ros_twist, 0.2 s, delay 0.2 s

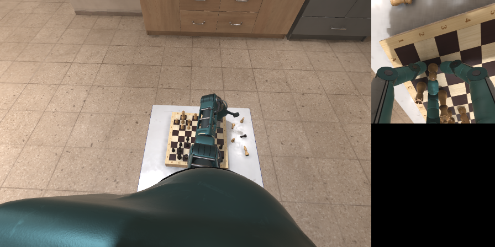R 602 41 471, 0 0 -100, -86 51 0, 26, tips 0 -21 153, 19 11 153, -18 11 153. Camera 94 23 1264, 48 17 -86, 34 -94 0

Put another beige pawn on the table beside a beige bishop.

twist: {linear: {x: 0.000, y: 0.000, z: 0.000}, angular: {x: 0.00, y: 0.00, z: 0.00}}
gripper: {position: 0.009}
thumb: {thumb_x: 0.000, thumb_y: 0.022, thumb_z: 0.000}
index: {index_x: -0.015, index_y: -0.009, index_z: 0.001}
middle: {middle_x: 0.015, middle_y: -0.009, middle_z: 0.001}
